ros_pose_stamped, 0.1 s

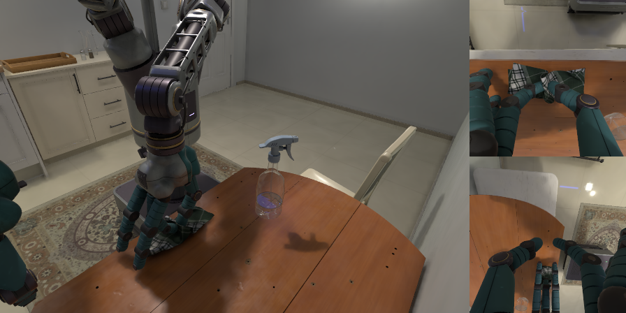R 678 -763 942, -1 0 -100, -100 -9 1, 24, tips 0 -27 232, 37 164 207, 0 25 234, -37 164 207. L 661 -435 820, 0 0 -100, -1 100 0, 0, tips 0 14 232, 37 -138 225, 0 -14 235, -37 -138 226. Camera 1115 -720 1354, -56 64 -53, 74 67 2
right_pose: {position: {x: 0.6785, y: -0.7626, z: 0.9421}, orientation: {x: 0.739, y: -0.674, z: -0.005, w: 0.004}}
right_gripper: {position: 0.0242}
right_thumb: {thumb_x: 0.0000, thumb_y: -0.0275, thumb_z: 0.2319}
right_index: {index_x: 0.0368, index_y: 0.1640, index_z: 0.2068}
right_middle: {middle_x: 0.0000, middle_y: 0.0250, middle_z: 0.2345}
right_ring: {ring_x: -0.0368, ring_y: 0.1644, ring_z: 0.2065}
left_pose: {position: {x: 0.6613, y: -0.4353, z: 0.8203}, orientation: {x: -0.007, y: 1.000, z: 0.000, w: 0.002}}
left_gripper: {position: 0.0000}
left_thumb: {thumb_x: 0.0000, thumb_y: 0.0139, thumb_z: 0.2321}
left_index: {index_x: 0.0368, index_y: -0.1384, index_z: 0.2255}
left_middle: {middle_x: 0.0000, middle_y: -0.0140, middle_z: 0.2353}
left_ring: {ring_x: -0.0368, ring_y: -0.1376, ring_z: 0.2259}

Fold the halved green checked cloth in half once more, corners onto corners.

right_pose: {position: {x: 0.6785, y: -0.7628, z: 0.9419}, orientation: {x: 0.739, y: -0.673, z: -0.005, w: 0.003}}
right_gripper: {position: 0.0245}
right_thumb: {thumb_x: 0.0000, thumb_y: -0.0285, thumb_z: 0.2316}
right_index: {index_x: 0.0369, index_y: 0.1639, index_z: 0.2069}
right_middle: {middle_x: 0.0000, middle_y: 0.0247, middle_z: 0.2344}
right_ring: {ring_x: -0.0369, ring_y: 0.1646, ring_z: 0.2067}
left_pose: {position: {x: 0.6610, y: -0.4375, z: 0.8401}, orientation: {x: -0.010, y: 1.000, z: -0.011, w: 0.001}}
left_thumb: {thumb_x: 0.0000, thumb_y: 0.0003, thumb_z: 0.2262}
left_index: {index_x: 0.0369, index_y: -0.1284, index_z: 0.2309}
left_middle: {middle_x: 0.0000, middle_y: 0.0078, middle_z: 0.2254}
left_ring: {ring_x: -0.0369, ring_y: -0.1276, ring_z: 0.2308}
